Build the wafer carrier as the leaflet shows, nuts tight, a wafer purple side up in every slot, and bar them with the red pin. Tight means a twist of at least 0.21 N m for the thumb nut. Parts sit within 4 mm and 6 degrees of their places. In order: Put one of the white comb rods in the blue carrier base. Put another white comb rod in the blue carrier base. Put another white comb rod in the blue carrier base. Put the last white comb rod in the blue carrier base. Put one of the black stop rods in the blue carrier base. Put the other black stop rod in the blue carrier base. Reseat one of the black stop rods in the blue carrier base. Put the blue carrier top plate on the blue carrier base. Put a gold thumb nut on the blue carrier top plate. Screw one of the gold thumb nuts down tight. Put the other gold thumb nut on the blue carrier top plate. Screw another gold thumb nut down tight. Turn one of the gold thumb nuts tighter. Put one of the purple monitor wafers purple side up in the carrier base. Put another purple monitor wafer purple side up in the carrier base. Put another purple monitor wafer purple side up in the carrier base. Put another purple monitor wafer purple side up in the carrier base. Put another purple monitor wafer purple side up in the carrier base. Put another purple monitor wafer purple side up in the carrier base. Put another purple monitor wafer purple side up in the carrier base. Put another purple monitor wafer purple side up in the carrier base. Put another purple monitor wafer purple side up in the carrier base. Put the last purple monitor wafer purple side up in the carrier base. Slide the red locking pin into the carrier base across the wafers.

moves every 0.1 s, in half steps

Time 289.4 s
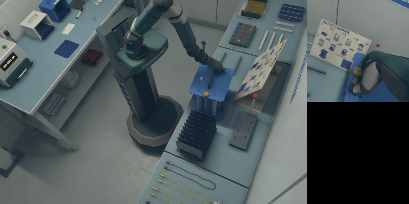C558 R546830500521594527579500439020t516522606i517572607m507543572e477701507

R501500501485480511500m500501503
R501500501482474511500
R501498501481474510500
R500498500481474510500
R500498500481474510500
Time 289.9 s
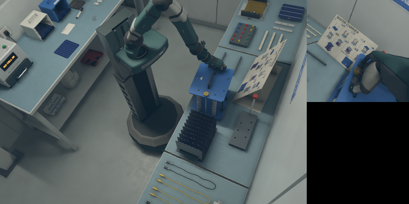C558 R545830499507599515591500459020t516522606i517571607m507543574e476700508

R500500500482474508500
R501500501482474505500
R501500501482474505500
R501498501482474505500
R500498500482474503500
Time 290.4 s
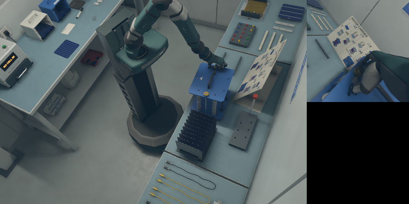C558 R545830499500600499598500481020t516522606i517571607m507543574e476700509

R500498500480474501500
R500500500480472501500
R500500503480472501500
R500500503480474501500
R500500503480474498500
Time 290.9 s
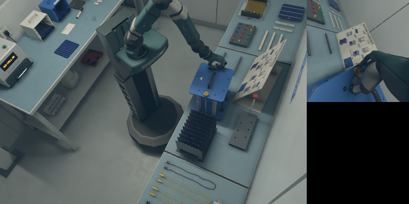C558 R546830498501598482600500506020t516522606i517571607m507543574e476700510

R500500500479474497500
R499500501479474497500
R499500501477474496500
R500500503477472493500
R500500500475472492500
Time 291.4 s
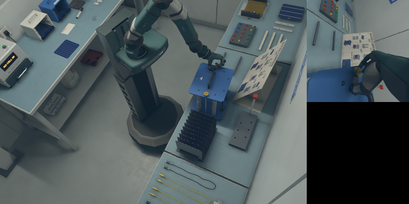C558 R546830498512592464595499530020t516522606i517571607m507543574e477700511

R500500500477474493500
R500500500486484495500
hold
hold
hold
Rt501512500i501489500
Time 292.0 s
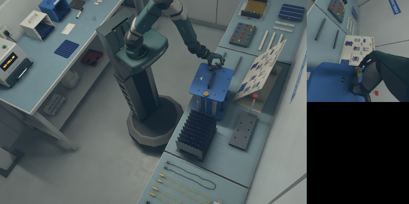C558 R546830498518588457592500539019t517523606i517571607m507543574e477700511

hold
Ri501493500
Rt500499498i500498498
Rt501505496i502491495m500500498
Rt501512493i503485491m500500497
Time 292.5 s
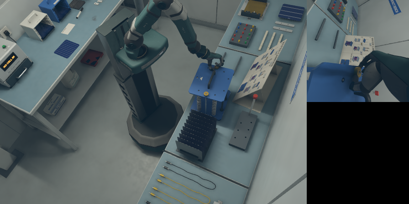C558 R546830498518588457592500539012t517527606i518564607m507544573e477700511

Rt501515493i503485492m500500497
Rt501517493i503484492m500500497
R499498501i503483492m500500497
Rm500500497
Rm500500497
hold
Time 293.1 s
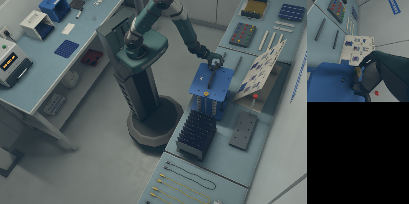C558 R546830498519588457592500539011t517528607i518564608m507544567e477700511

Rm500500497
hold
hold
R500500500509510502500m500501498
R500500500517518507500
R500500500522524509500
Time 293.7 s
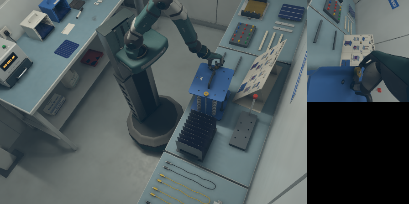C558 R546830498513592463595499531011t516528607i518564608m507545563e477700511

R500500500522526509500
R501500499522526506500
R500500497520526504500
R500502497520526504500
R500502497520526504500
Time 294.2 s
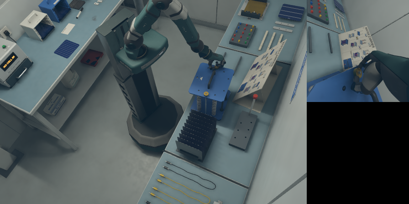C558 R546830499503598480600499509012t513527608i518564608m507545563e476700510

R498502496519524503500
R498502496517524502500
R498502496517526502500t507517491
R498502496517524502500
R498502496511516502500
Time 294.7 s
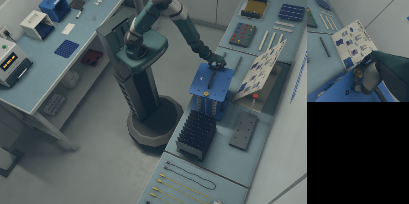C558 R546830499501600494599499489012t513527607i518564608m507545563e476700509

hold
hold
R498502496504508501500
R498504496510516501500
R498504496514520499500
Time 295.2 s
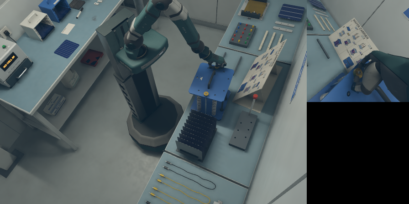C558 R546830499501600500598499482012t513527607i518564608m507545563e476700509

R497504497514522499500
R498504496514522499500
R498504496513520501500t509517491
R498504496507512501500
hold
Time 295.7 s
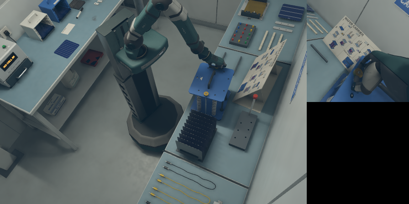C558 R546830500504600509595499468012t513528607i518565608m507545563e476700509

hold
R498504496506510500500
R498504496511516499500
R498504496513518498500
R498504496513518498500
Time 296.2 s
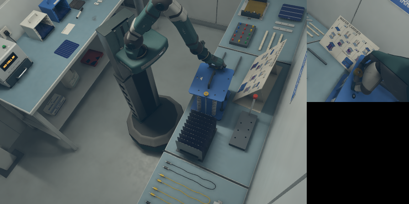C558 R546830500508599515592499460012t514528607i518565608m507545563e476700508

R497504497513520498500
R497504497513518498500
R498504496508512499500
hold
R498504496501504501500
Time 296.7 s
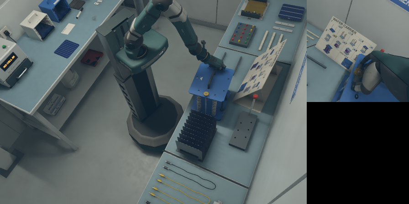C558 R546830500512597520588499452012t513528607i518565608m507545563e476700508

Rt510518491
hold
hold
R499504499506508500500
R497504497511516496500
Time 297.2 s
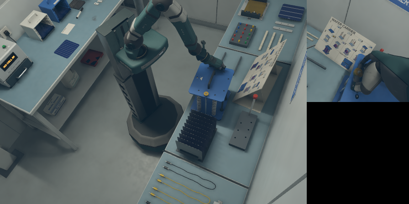C558 R546830500514597521587499450012t514528607i518565608m507545563e477700508

R497504497515520495500
R500502497514520493500
Rt507517493i502484492
R495500493504506498500
hold
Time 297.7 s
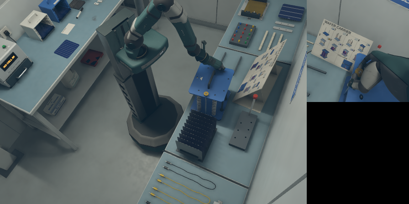C558 R546830501521594527581499441009t522530606i518562607m507545563e477701508

hold
R499500499500500500500t500514493
hold
hold
hold
R499500499500500500500
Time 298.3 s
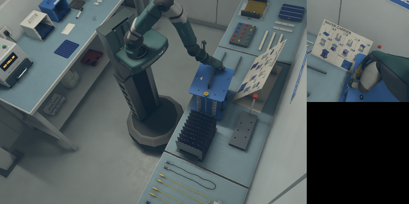C558 R547830501521594527581499441008t523530606i518562607m507545563e478701508

Rt499514493
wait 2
Rt499514494
Rt499507497i501493497
Rt500499500i500499500
Rt500497500i500502500
Rt500496500i500504500
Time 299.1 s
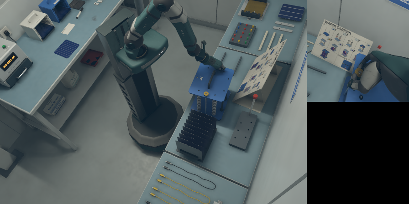C558 R547830500521594527581499441012t523527607i518564607m507545563e478701508

Rt498492501i499508500m500499503
Rt496492501i499509500m500500506
Rt495496499i499505500m500500506
Rt496500499m500500506
R499490499501502501500t498500499i500501500m500499505
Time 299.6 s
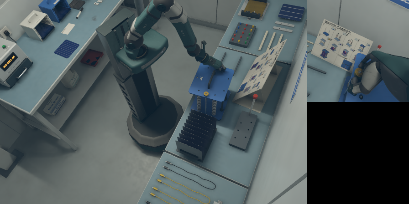C558 R546830500521594527581499441022t517521606i517572607m507544571e478701508

R496474496
R496464496t499499500m499500502
R497462497
R500472497m500500501
hold
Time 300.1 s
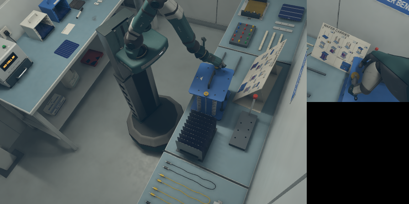C558 R546823500521594527580500440024t516520606i517573607m506543574e471696509

hold
R501500501
hold
hold
Ri500501501
Rt501498505i500505507m499500506
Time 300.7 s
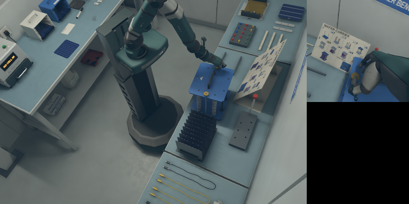C558 R546823500520594527580500440024t516520607i517574608m506543574e471696509

Rt501490514i501515515m499504523
Rt502479516i503525515m499527543
Rt498472511i504525508m500552543
Rt499480504i506514502m500557525
Rt498490500i505505500m502533507
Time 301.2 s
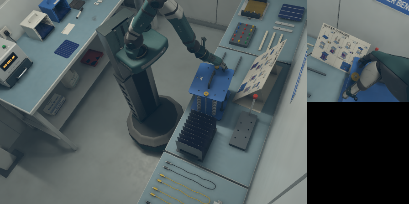C558 R546823500520594527580500440096t516490624i522605624m505597626e471696509

Rt499496499i503501500m501517500
hold
hold
R495488493500502500500t500510501i500492501m500493499
R489474482499502501500t500516501i500488501m500488499
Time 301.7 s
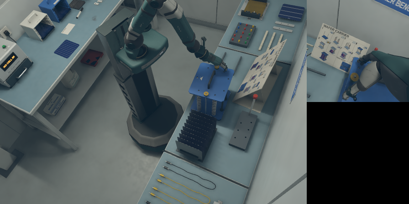C558 R546821499521594527580500440092t516494624i524600626m506602625e470696509

R474460461495504503500t500515501i500487501m500489500
R460454440490504502500t500512500i500490500m500488500
R449456425486506504500t499512500i500490500m500488500
R441460419485506505500t500513500i500491500m500488500
R437462415485506505500t500512500i500490500m500488500
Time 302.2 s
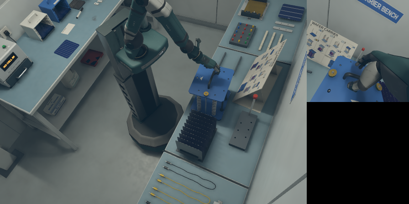C558 R534810482519597517577496436053t515515625i524583626m506582625e456689507

R432464413483506504500t500510500i500489500m500488500
R432466413480506504500t500509500i500488500m500488500
R430470414480506504500t500509500i500487500m500488500
R428472412481506507500t500510500i500486500m500488500
R427472414481508507500t500510500i500493500m500493500
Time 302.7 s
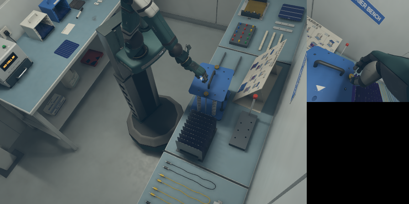C558 R516802461515599500574489434019t515529625i524563626m506564626e441685508

R425472415479508508500t500504500i500494500m500495500
R424472417478506507500t500502500i500497500m500499500
R423472415476508509500t500506498i499494498m500496498
R421474417478508510500t500501499i500498499m500499499
R420474418477508511500t500501500m500499500
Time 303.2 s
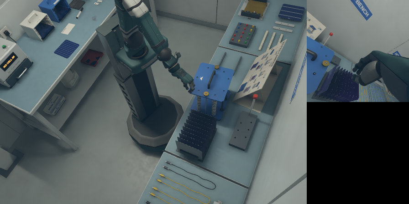C558 R497795441508598481570481432008t515535624i523557625m506559624e432683512

R419474420475508513500i501502501
R419474420475508513500
R419476420475508516500
R416476420477508517500
R413478423476508518500
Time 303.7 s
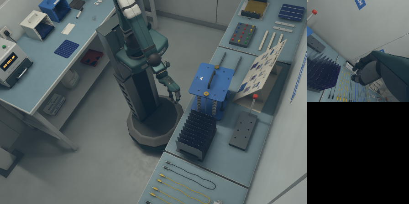C558 R477789421494592462569476432010t515535624i524559626m506560625e429683513

R415478424476508518500
R413478426477508520500
R413478426476506521500
R412480427477506523500
R412480427476508524500
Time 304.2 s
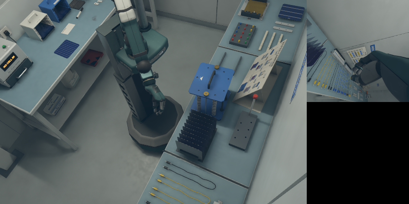C558 R455783403476580445570475433010t515535624i524559626m506560625e429683509

R411482429477508525500
R409482430477508525500
R408482432479508527500
R410484433480508528500
R408486435479508530500
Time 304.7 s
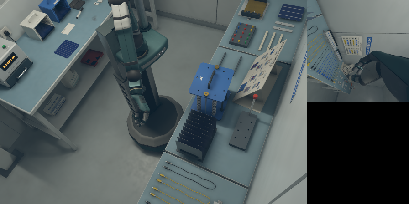C558 R432778385456562435571479433010t515535624i524559626m506560625e428685500

R405488435479508530500
R407488436481508531500
R406488438482508532500
R404488439482510532500
R403490441482510532500
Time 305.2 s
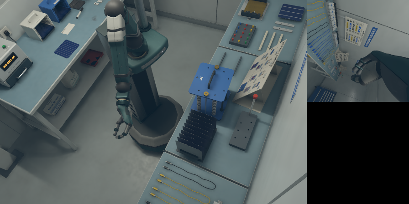C558 R408773370438537431570488430010t515535624i524559626m506560625e424689487

R403494441482510532500
R402496442484512534500
R400496447485512532500
R402498451486512531500
R411500456488512529500
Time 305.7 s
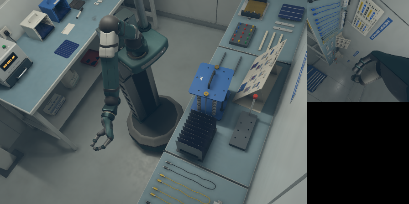C558 R383771356425509435565498424010t515535624i524559626m506560625e416697472

R431500466491510522500
R456502477494506513500
R478500491
R494500498
hold
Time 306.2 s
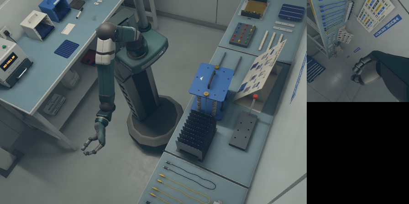C558 R375771352422500437563500422010t515535624i524559626m506560625e412702466

hold
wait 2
B500500504
B500500511
B500500520
B500500527
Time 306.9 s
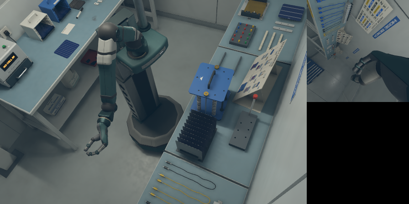C558 R380771351424500435565500424010t515535624i524559626m506560625e414702466

R501500501 B500500535
B500500542
R503500500 B500500550
B500500556
B500500562
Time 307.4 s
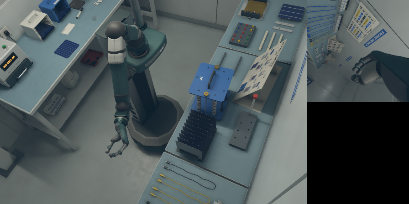C558 R409771348435500424576500435010t515535624i524559626m506560625e424702467

B500500567
B500500572
R501500501 B500500577
B500500581
B500500584
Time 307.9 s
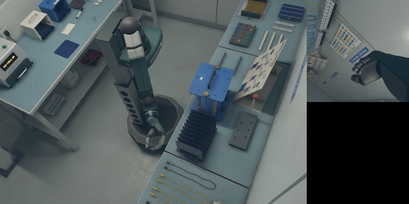C558 R457771353457500410590500457010t515535624i524559626m506560625e441702471

B500500586
B500500587
B500500588
R501498501 B500500588
B500500587
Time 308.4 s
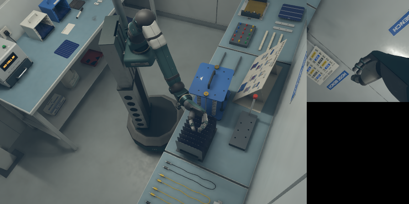C558 R509771374487500401599500487010t515535624i524559626m506560625e457702482

R501500501 B500500585
B500500584
B500500581
B500500577
R500500500 B500500572
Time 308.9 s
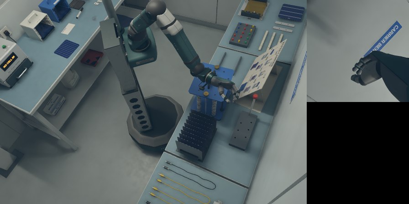C558 R551771408517500401599500517010t515535624i524559626m506560625e470702496

B500500567
B500500561
R500500500 B500500555
B500500549
B500500542
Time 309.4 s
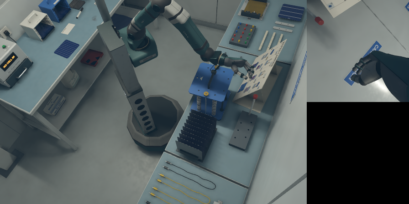C558 R572771437536500407593500536010t515535624i524559626m506560625e475702508

R500500500 B500500534
B500500526
R499500499 B500500518
B500500510
R500498497 B499500504
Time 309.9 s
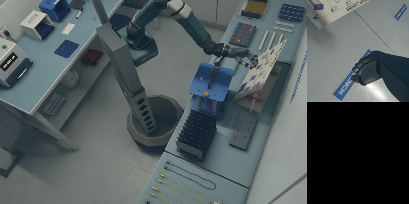C558 R581771454545500411589500545010t515535624i524559626m506560625e477702514

B494500504
B487500507
B480500512
B473500516
B465499520
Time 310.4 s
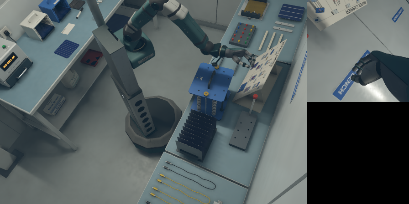C558 R577771455548500412588500548010t515535624i524559626m506560625e471702511

R499500501 B458499525
B453499528
B447499530
B442498534
R500500500 B437498537
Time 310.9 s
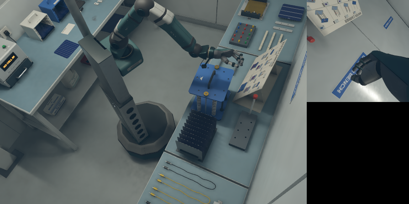C558 R563771458557500418582500557010t515535624i524559626m506560625e452702503

B433498539
B430497540
B428497543
B425497543
B424497543
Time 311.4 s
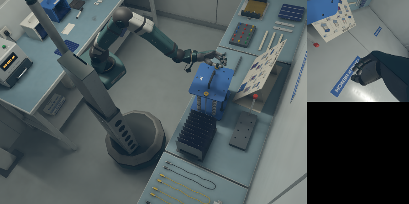C558 R542771459569500427573500569010t515535624i524559626m506560625e426702487

B424497545
R500500500 B425497544
B425497543
B427497543
B429497541
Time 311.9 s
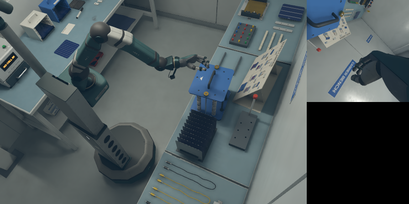C558 R521771457579500439561500579010t515535624i524559626m506560625e401702466

B433497539
B437498536
B441498533
B446498531
B452498528
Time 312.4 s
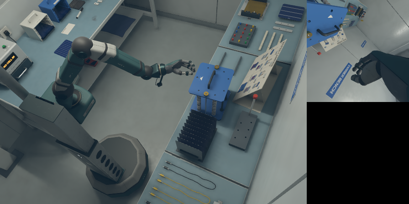C558 R503771453587500450550500587010t515535624i524559626m506560625e384702446

R501500501 B458499523
B465499519
B472499516
R500500500 B479499512
R501502501 B486499507
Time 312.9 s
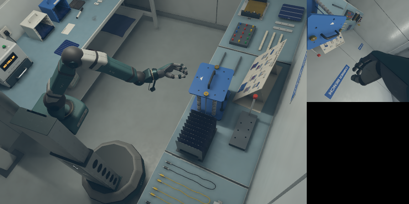C558 R494771449590500456544500590010t515535624i524559626m506560625e375702435

B493499504
hold
hold
hold
hold
